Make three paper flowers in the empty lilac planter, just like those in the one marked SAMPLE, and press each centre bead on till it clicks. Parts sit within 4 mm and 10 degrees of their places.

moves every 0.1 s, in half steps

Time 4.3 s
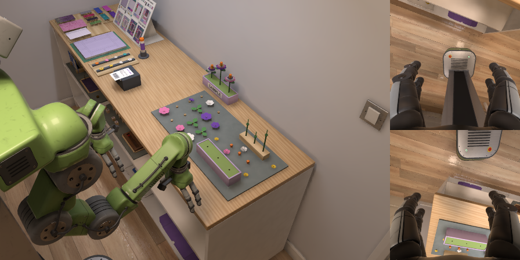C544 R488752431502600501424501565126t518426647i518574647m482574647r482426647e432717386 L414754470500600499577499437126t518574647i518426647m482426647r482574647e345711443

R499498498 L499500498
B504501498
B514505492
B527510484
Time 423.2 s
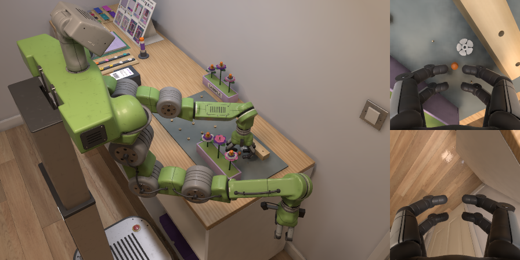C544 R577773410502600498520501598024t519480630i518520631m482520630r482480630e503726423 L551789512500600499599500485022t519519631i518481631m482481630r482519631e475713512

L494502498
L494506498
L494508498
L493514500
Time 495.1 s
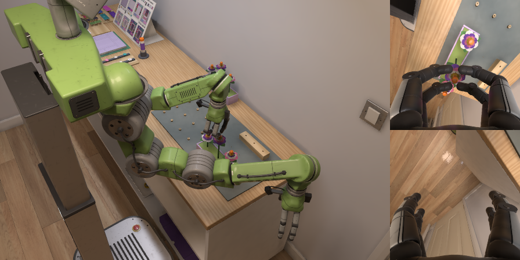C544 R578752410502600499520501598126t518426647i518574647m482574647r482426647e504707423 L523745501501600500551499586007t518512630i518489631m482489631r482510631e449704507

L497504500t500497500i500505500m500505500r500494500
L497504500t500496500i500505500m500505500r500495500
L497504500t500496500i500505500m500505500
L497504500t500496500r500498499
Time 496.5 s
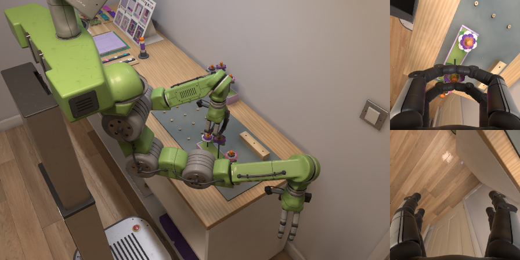C544 R578752410502600499520501598126t518426647i518574647m482574647r482426647e504707423 L523746502501600500551499586000t518507630i518496631m482494631r482505631e449705508

hold
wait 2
L497502500
L499502502
hold
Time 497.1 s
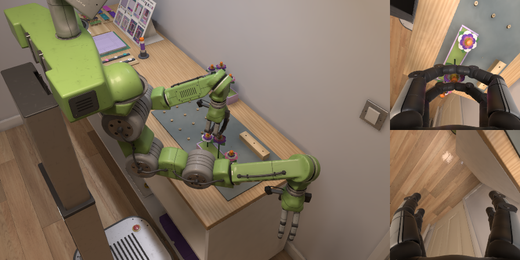C544 R578752410502600499520501598126t518426647i518574647m482574647r482426647e504707423 L523746503501600500551499586000t518507630i518496631m482494631r482505631e449705508

hold
L496502502
L495500504
hold
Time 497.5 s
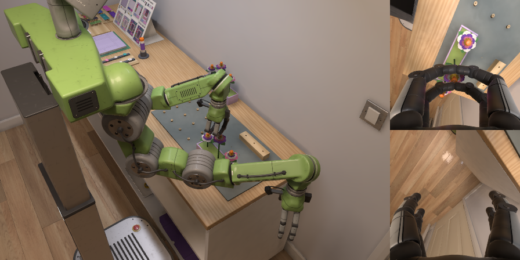C544 R578752410502600499520501598126t518426647i518574647m482574647r482426647e504707423 L523746503501600500551499586000t518507630i518496631m482494631r482505631e449705508

hold
L497498500
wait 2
L496498499
L496496499
L497494500
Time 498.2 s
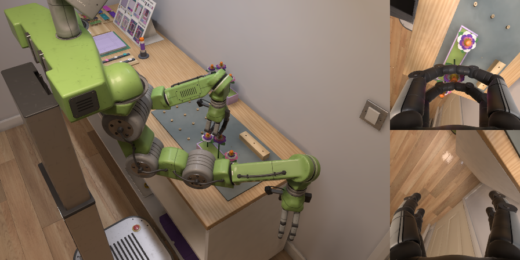C544 R578752410502600499520501598126t518426647i518574647m482574647r482426647e504707423 L523746503501600500551499586000t518507630i518496631m482494631r482505631e449704508

L497492500
L497490500
hold
hold
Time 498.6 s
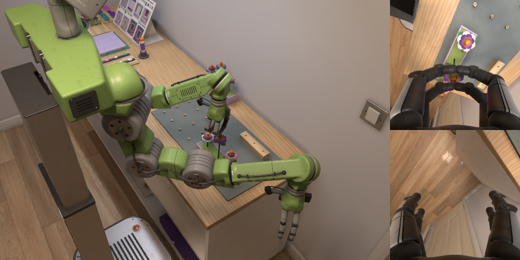C544 R578752410502600499520501598126t518426647i518574647m482574647r482426647e504707423 L523744503501600500551499586000t518507630i518496631m482494631r482505631e449703508

hold
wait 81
L497492500t500492495i500512492m500513492r500487492
L496486502t500487491i500519485m500520485r500480485
L495474504t500485489i500522482m500523482r500476481
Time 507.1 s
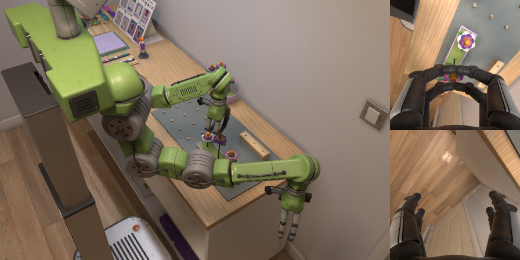C544 R578752410502600499520501598126t518426647i518574647m482574647r482426647e504707423 L524743503501600500551499586000t518507630i518496630m482494631r482505631e449703508

L490466507
L478466524
L463474545r500478482
L448484561t500490493i500516488m500517488r500484488
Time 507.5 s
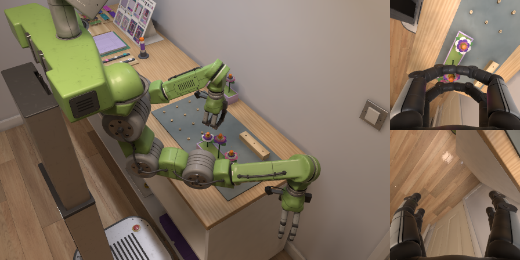C544 R578752410501600499520501598126t518426647i518574647m482574647r482426647e504707423 L520737508501600500551499586000t518507630i518496630m482495630r482504630e446699510

L438492571t500496498i500505496m500506496r500495496
L435496576t500507501i500491500m500493500r500509500
L436498577t500502500i500496500m500497500r500504500
L440500575t500507501i500492501m500492501r500508501
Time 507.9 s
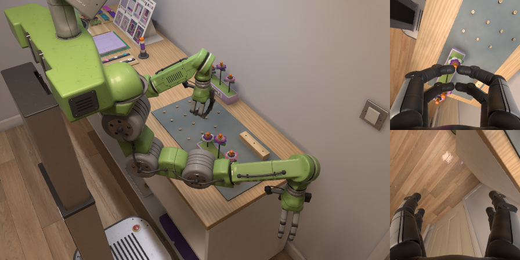C544 R577752411502600499520501598126t518426647i518574647m482574647r482426647e504707423 L508736522502600500551499586003t518510630i518491630m482491630r482509630e435700516

L439502574t501502500i500497500m500497500r500503500
L437504573t501507500i500492500m500492500r500508500
L436506575t500501500i500498500m500498500r500502500
L434510573t500506500i500493500m500494500r500506500e462512515
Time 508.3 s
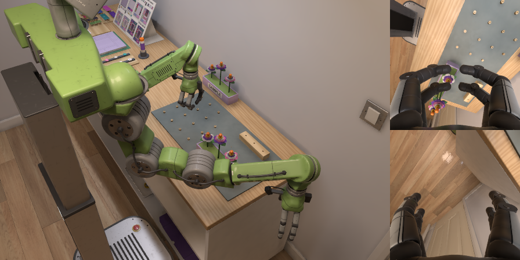C544 R578752410501600499520501598126t518426647i518574647m482574647r482426647e504707423 L496737537502600500551499586015t519516631i518485630m482485630r482515630e425700519

L435512572t500502500i500498500m500498500r500502500
L435516569t500507500i500493500m500493500r500507500
L433514568t500501500i500498500m500498500r500502500
L432514569t500506500i500494500m500494500r500506500
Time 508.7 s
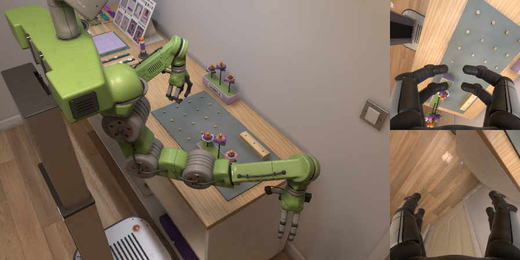C544 R578752410501600499520501598126t518426647i518574647m482574647r482426647e504707423 L483740552502600500551500586025t519521631i518480631m482480630r482520630e417704522

L431512571t500501500i500498500m500498500r500501500
L431510571t500506500i500493500m500493500r500506500
L433508568t500501500i500498500m500498500r500502500
L440508562t500506500i500494500m500494500r500507500
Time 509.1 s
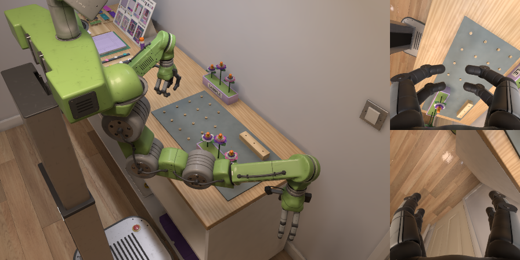C544 R578752410502600499520501598126t518426647i518574647m482574647r482426647e504707423 L469742566502600500551500586034t519525631i518475631m482475631r482525631e411706523

L447508556t500501500i500499500m500499500r500502500
L457506545t500506501i500494500m500494500r500506500
L468504534t500508505i500490507m500490507r500510507
L481502519t500512511i500485514m500485514r500515514
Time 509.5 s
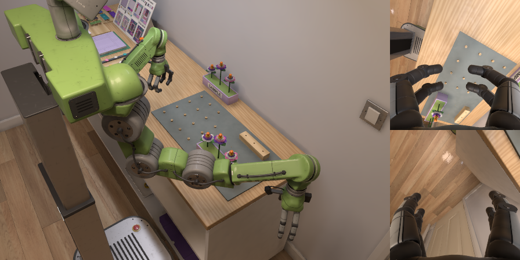C544 R578752410502600499520501598126t518426647i518574647m482574647r482426647e504707423 L461743576501600500551500586047t519531633i518469633m482469633r482531633e409706525

Lt500517514i500485514m500485514r500515514
Lt500518510i500484508m500484508r500516508
Lt500518504i500483503m500483503r500517503
Lt500516501i500482501m500482501r500518501
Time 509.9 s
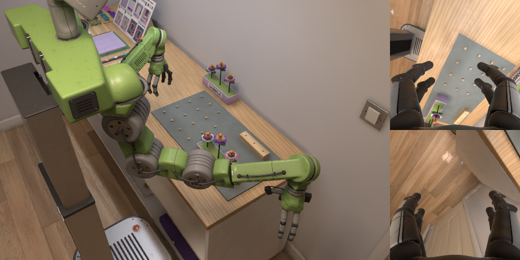C544 R578752410502600499520501598126t518426647i518574647m482574647r482426647e504707423 L460743576501600500551499586090t519553647i518447647m482447646r482553647e409706525

Lt500518499i500482500m500482500r500518500
Lt500515500i500485500m500485500r500515500
hold
hold
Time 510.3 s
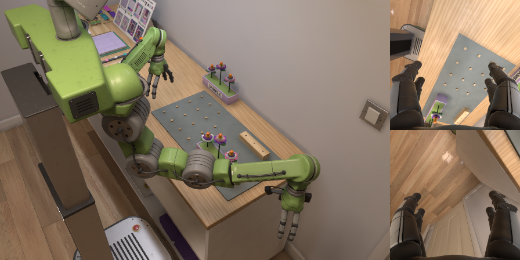C544 R578752410502600499520501598126t518426647i518574647m482574647r482426647e504707423 L460743576501600500551499586126t519573647i518426647m482426647r482574647e409706525

Lt500501500
hold
hold
hold
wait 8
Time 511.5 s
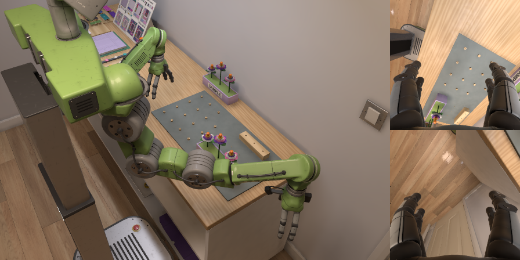C544 R578752410502600499520501598126t518426647i518574647m482574647r482426647e504707423 L460743576501600500551499586126t519574647i518426647m482426647r482574647e409706525

L510498493t500495500i500505500m500505500r500495500
L526498484t500492500i500508500m500508500r500492500
L545496476t500489500i500511500m500511500r500489500
L556498467t500490499i500510499m500511499r500490499
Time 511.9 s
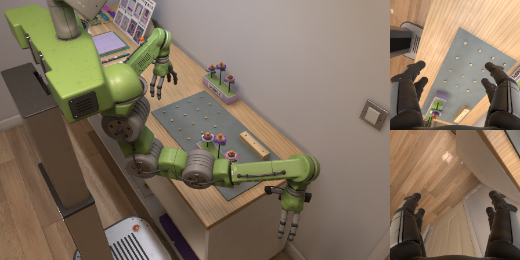C544 R577752410502600499520501598126t518426647i518574647m482574647r482426647e504707423 L467743573501600500551500586112t519564647i518437647m482437647r482564647e411706526

L568496461t500492499i500510499m500511499r500490499
L576496456t500494500i500510500m500511500r500489500
L580496452t500495500i500512500m500512500r500488500
L578498448t500494500i500512500m500513498r500488499
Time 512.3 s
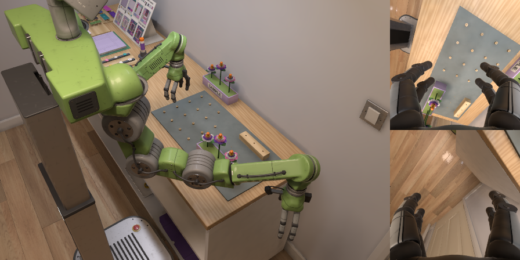C544 R578752410502600499520501598126t518426647i518574647m482574647r482426647e504707423 L483742563500600500551500586089t519555647i518450647m482451647r482550647e420706527

L570496442t500492500i500511496m500512494r500488495e542494493
L564494435t500492500i500512490m500513487r500488489
L556492427t500491499i500513485m500512487r500487486
L550492420t500498500i500504493m500503493r500496493
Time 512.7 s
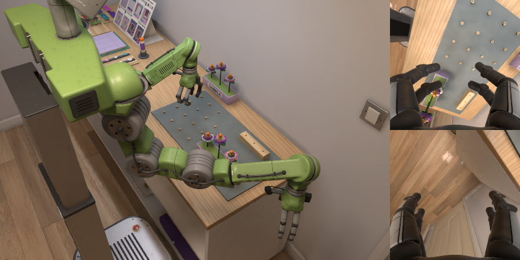C544 R578752410502600499520501598126t518426647i518574647m482574647r482426647e504707423 L497742549500600500551500586062t519545646i518467635m482468633r482533634e428704525

L544490419t500498500i500503493m500503496r500497494
L543492417t500494494i500503497m500503498r500497497
L546494417t500498499i500504497r500496498
L548496416t500506501i500504499m500504499r500496499
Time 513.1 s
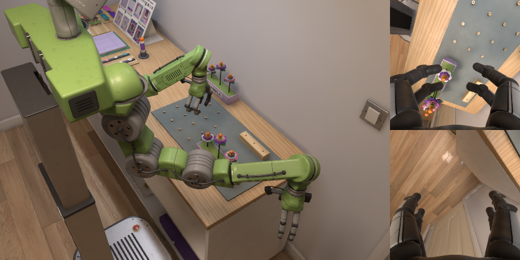C544 R578752410502600499520501598126t518426647i518574647m482574647r482426647e504707423 L507740532500600501551499586056t519542644i518470631m482471631r482530631e434704520

L546496417t500504504i500505500m500505500r500495500
L544496416t500500498i500505500m500505500r500495500
L542496415t500512500i500505500m500505500r500495500
L541496416t500514501i500505500m500505500r500495500
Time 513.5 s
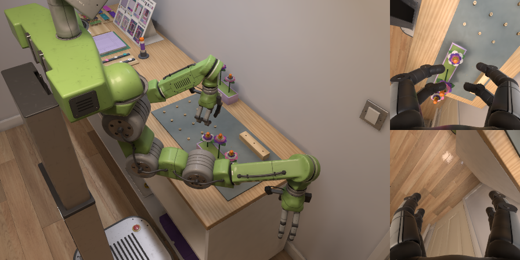C544 R578752410502600499520501598126t518426647i518574647m482574647r482426647e504707423 L516740515500600501551499586061t519552646i518476631m482477631r482524631e443704514

L535498424t500512502i500505500m500505500r500495500
L530504435t500506500i500505500m500505500r500495500
L520514455t500504500i500505500m500505500r500495500
L512522477t500508500i500505500m500505500r500495500
